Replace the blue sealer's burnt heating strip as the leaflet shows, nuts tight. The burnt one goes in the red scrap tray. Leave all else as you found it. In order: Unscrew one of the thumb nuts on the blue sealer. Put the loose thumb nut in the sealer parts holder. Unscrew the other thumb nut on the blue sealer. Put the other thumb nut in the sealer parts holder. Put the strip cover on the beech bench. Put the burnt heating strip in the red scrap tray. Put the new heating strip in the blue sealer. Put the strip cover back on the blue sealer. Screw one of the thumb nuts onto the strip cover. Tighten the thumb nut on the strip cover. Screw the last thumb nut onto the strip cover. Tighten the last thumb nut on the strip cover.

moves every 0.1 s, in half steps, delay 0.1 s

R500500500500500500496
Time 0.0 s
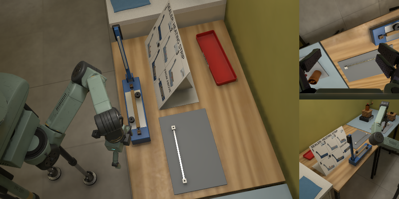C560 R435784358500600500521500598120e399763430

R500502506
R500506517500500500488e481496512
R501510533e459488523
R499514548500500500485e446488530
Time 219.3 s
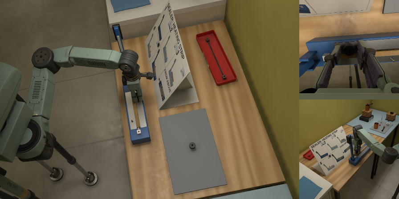C560 R442817439500600500509500400038e354764453

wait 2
R500492500
R501482499
R504472496500496500500
R510468490500492500500
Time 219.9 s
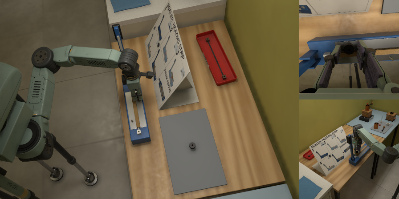C560 R443814438500600500509500400038e354764453

R526476475500492500500
R542488460500492500500
R549494450500492500500
R550496446500492500500e560496489
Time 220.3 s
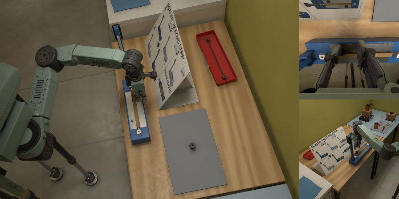C560 R449810432499600500515500401038e360760452

R547496448500494500500e558500488
R547498448500496500500
R546498450501494499500
R546498450
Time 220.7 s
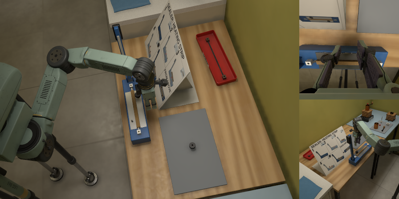C560 R459809421499600500519500402038e373759449

R547498448499494499500
R549500450499494499500
R550500448500494500500
R550500451500494500500
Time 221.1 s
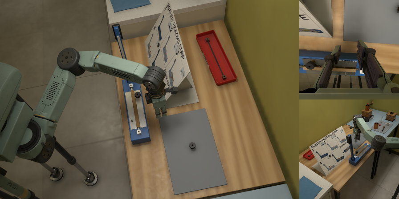C560 R469809410500600500524500403038e385758445

R547502451500494500500
R546506453501492499500
R547508451500492497500
R547510451499492499500
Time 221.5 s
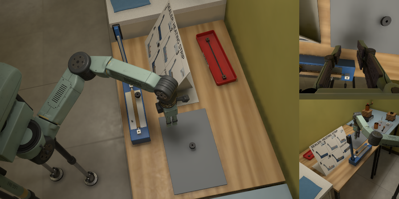C560 R480810400499600500529500404038e397757438

R547512451500492500500
R546514450501492499500
R546518450501492499500
R547522451499492499500
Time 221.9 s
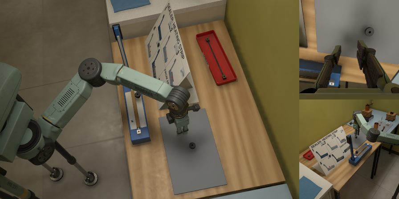C560 R490812389499600500535500406038e408758430

R546528453499492499500
R540534458501494499500
R530542468501496499500
R519548482
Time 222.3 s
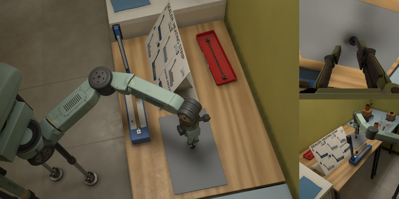C560 R499819380499600500539501408038e418761421

R507542493499498499500
R501534499
R499526501
R500516500
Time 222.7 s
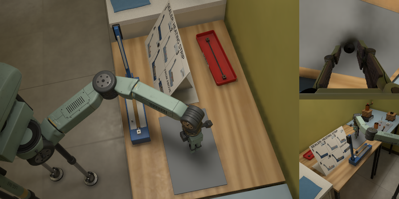C560 R500827378499600500540500409038e420766419

hold
hold
hold
R501502501500500500492
R501502501500500500462
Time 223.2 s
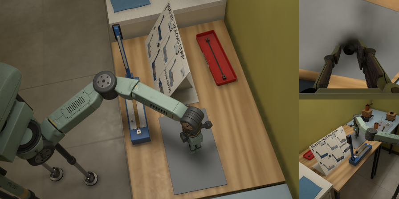C560 R500829378500600500540500409038e420767420

hold
hold
hold
hold
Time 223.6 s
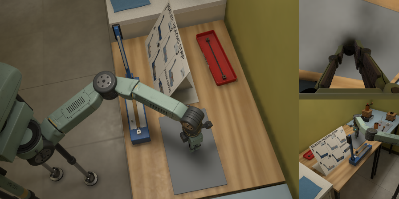C560 R501829378500600500540500409025e420767420

hold
hold
hold
R501494499500498500500
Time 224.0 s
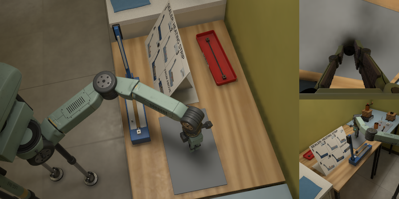C560 R501829378500600500540500409024e420767420

R501486499
R500474500500494500500
R497464503500490500500
R491458506500480500500
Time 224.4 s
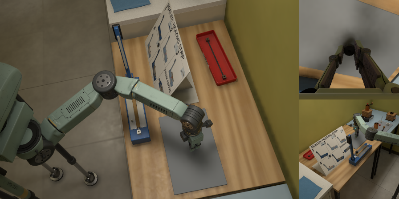C560 R501825378500600500543500410024e420766419

R483456508500470500500
R470460512500466500500
R463462516501464501500
R456468518500462503500
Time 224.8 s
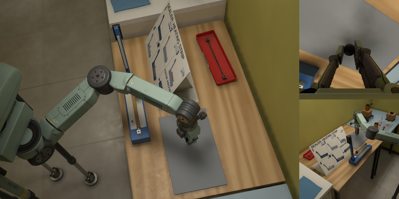C560 R496817380500600500562500421024e417760422

R453474521499462501500
R450478523500464500500
R450480523501466501500e459486532
R450482523500464503500
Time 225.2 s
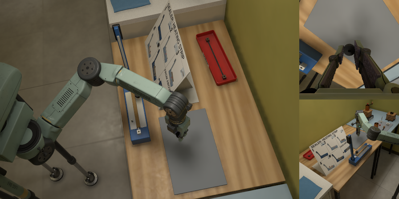C560 R486811385501600500580500441024e408755429

R449484522499462501500
R449486522499462501500
R449490522500464503500
R452496522500464503500
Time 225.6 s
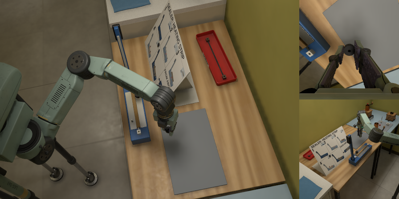C560 R475808390500600500594500465024e398751435

R453498521500464500500
R452500522500462500500e454504528
R450500523499464501500e457520531
R449502525500464503500e453512526
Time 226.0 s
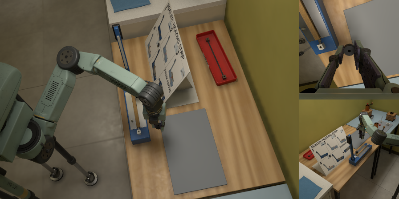C560 R465807394500600500600500492024e388749440

R449500525501464501500e449496519
R449500525500464500500e446492516
R449500525499464501500e443490516
R449502525499462501500e443490513
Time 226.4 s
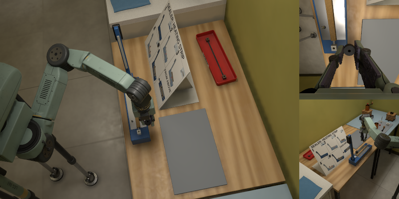C560 R454808399500600500598500518024e377750445

R450500523501462501500
R453500521501462501500
R457498519499464501500
R463502516499466501500
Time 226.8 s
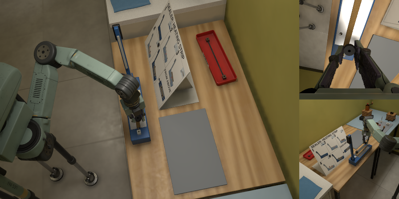C560 R443808404500600500589500545024e365747447

R469506514500470500500
R476514510501474501500
R483520505500480500500
R491518503499486501500
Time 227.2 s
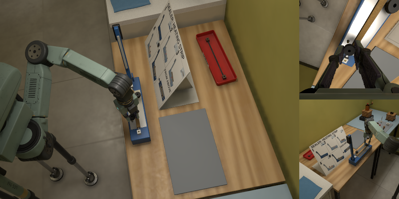C560 R437810407500600500578500563024e357745447

R496510501500492500500
hold
hold
R499500501
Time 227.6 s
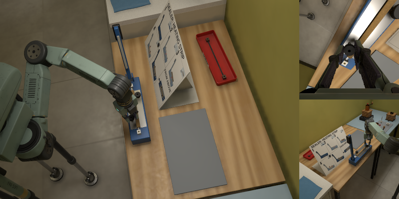C560 R436812407500600500575500567024e356745448

hold
hold
R499502499
R497504500
hold
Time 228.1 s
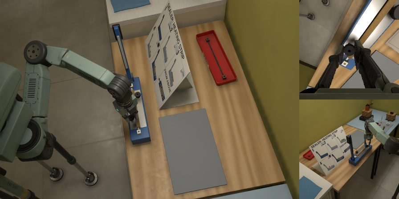C560 R436812407500600500575500567024e355746448

R499504501
hold
hold
hold
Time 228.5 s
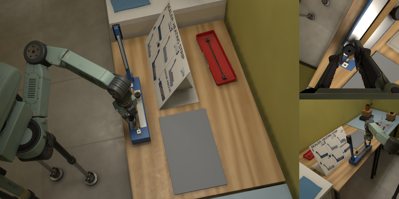C560 R436813407500600500575500567024e355746448

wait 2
R503502500
R503504500
R500504500
R499504499
R499506499
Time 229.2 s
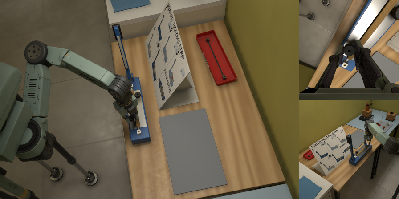C560 R436813407500600500575500567024e355746448

R500506500
R500506500
R500506500
hold
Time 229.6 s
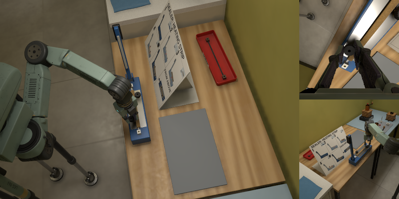C560 R436814407500600500575500567024e355747448

hold
hold
R500502500
R500506500
R500506500
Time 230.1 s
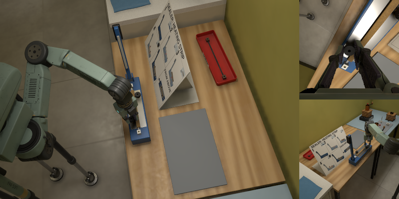C560 R436815407500600500575500567024e355747448

R500504500
hold
R500504500
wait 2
R500504500500516500500
R500506500500536500500e504522507
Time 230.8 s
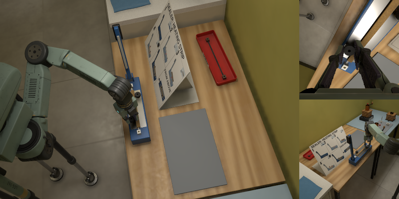C560 R436816407500600500575500566024e356747448

R500504500499556501500
R500504500499574501500
R500506500500590500500
R500506500500600500500
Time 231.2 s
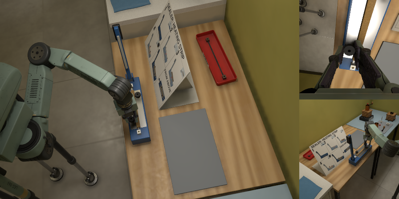C560 R436816407500600500597500526024e356752450

R500506500500602500500
R500506500500604500500e507542510
R500506500500606500500
R499506499500604500500
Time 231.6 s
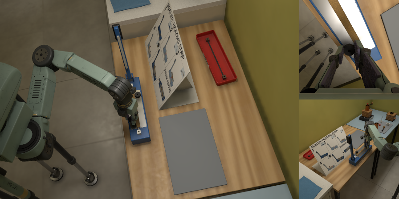C560 R436816407500600500589500454024e357759452

R499506499500604500500
R499506499499604501500
R499504499499606501500
R499504499500604500500
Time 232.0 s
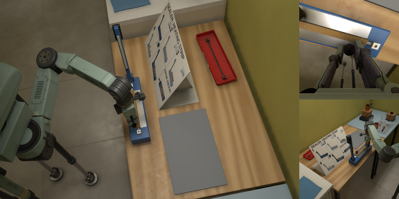C560 R436816407500600500533500406024e359765453

R499504499500602500500e501510501
R499504499499602501500e500498500
R499504499499604501500
R499504499500606500500e501512501
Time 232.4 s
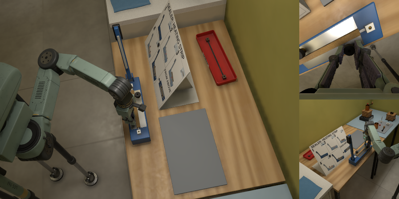C560 R436816407500600500460500408024e359767453

R499504499500604500500e500490497
R499504499499604501500
R499504499500602500500
R499504499500606500500e500502500
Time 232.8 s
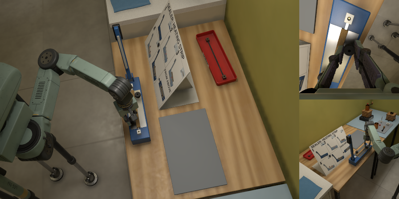C560 R436816407500600500408500460024e359768453

R499504499500606500500e496486499
R497504500500606500500
R499504501500602500500
R499504501500604500500e499496499
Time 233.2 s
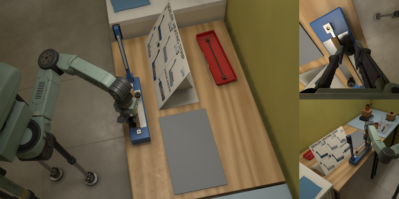C560 R436816407500600500406500534024e359768453

R499504501500604500500e496488499
R499504501500604500500
R499504501500604500500e501514501
R499504501500602500500e499494499
